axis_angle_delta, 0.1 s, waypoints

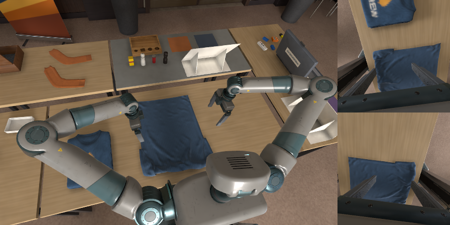R 470 -229 335, -5 12 -99, -100 0 5, 126. L 470 221 332, -4 -12 -99, 100 0 -4, 128. Base. Camera 40 227 1253, 47 -18 -86, -24 -97 7

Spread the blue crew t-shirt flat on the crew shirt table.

right position: 0.2 0.0 -0.1; rotation: 0.36 -0.78 0.51 0.5
left position: 0.2 0.0 -0.1; rotation: 0.00 -0.93 -0.36 0.3
base: -1.2 -0.1 0.0
